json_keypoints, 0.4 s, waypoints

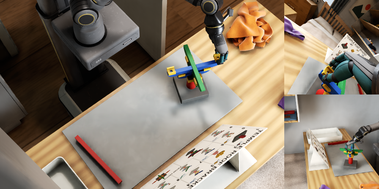R 558 270 1055, -1 0 -100, 93 -36 -1, 22, tips 14 20 107, 18 55 106, 3 54 106. Camera 1000 -398 2268, -37 26 -89, 62 78 -3
{"arm": {"points": [558.5, 269.7, 1175.3, 538.3, 277.6, 1055.4, 577.6, 262.3, 1055.1], "thumb": [13.8, 19.8, 106.6], "index": [18.3, 55.3, 106.4], "middle": [2.7, 53.9, 105.6]}}

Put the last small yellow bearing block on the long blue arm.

{"arm": {"points": [563.5, 266.7, 1172.1, 545.1, 274.5, 1053.0, 570.8, 265.2, 1051.6], "thumb": [13.8, 46.5, 99.0], "index": [17.7, 45.2, 103.7], "middle": [3.8, 40.2, 99.1]}}
